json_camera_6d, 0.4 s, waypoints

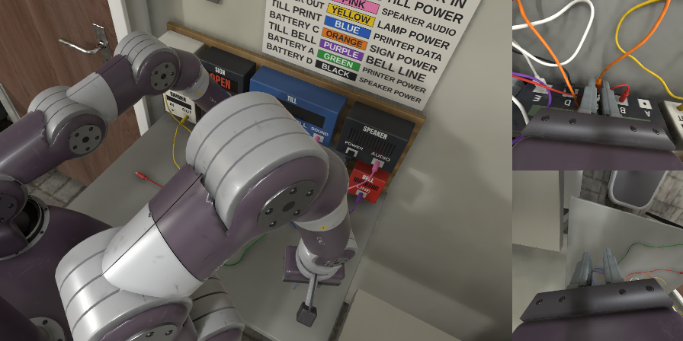R 89 208 726, -5 51 86, -100 -9 -1, 24. L -55 -68 1122, 11 35 93, -88 -40 25, 11. Base. Camera 896, 6 -63 -78
{"right": {"position": [0.089, 0.208, 0.726], "rotation": [-0.069, 0.855, -0.514, -0.996, -0.087, -0.010], "gripper": 0.024}, "left": {"position": [-0.055, -0.068, 1.122], "rotation": [-0.464, 0.845, -0.267, -0.880, -0.403, 0.252], "gripper": 0.011}, "base": [0.000, 0.000, 0.000]}

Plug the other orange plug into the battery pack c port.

{"right": {"position": [0.089, 0.208, 0.726], "rotation": [-0.069, 0.855, -0.514, -0.996, -0.087, -0.010], "gripper": 0.024}, "left": {"position": [-0.055, -0.075, 1.129], "rotation": [-0.460, 0.849, -0.260, -0.880, -0.398, 0.258], "gripper": 0.000}, "base": [0.000, 0.000, 0.000]}
